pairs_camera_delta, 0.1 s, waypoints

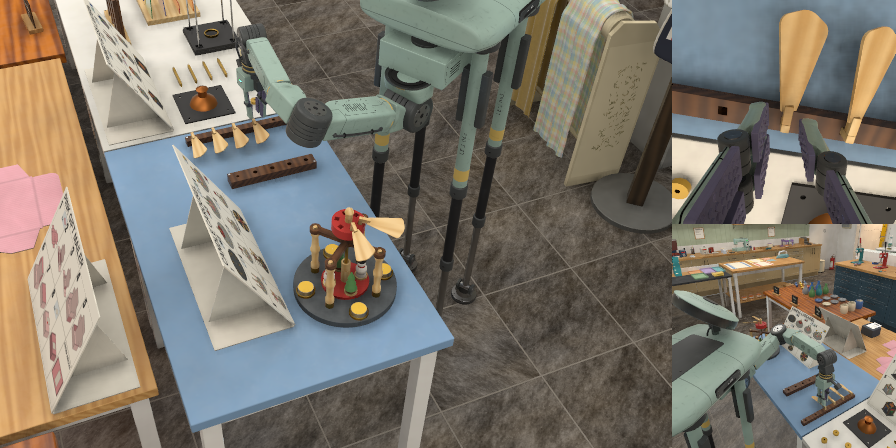R -235 -331 2277, -4 69 72, -84 37 -40, 23. Base. Camera 1430, 2 -72 -70

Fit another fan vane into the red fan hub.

position x=-1 y=+2 z=+1 rotation rx=+0.1 ry=-0.1 rz=+0.0 | base forward=+0 left=+1 turn_left=+0.0
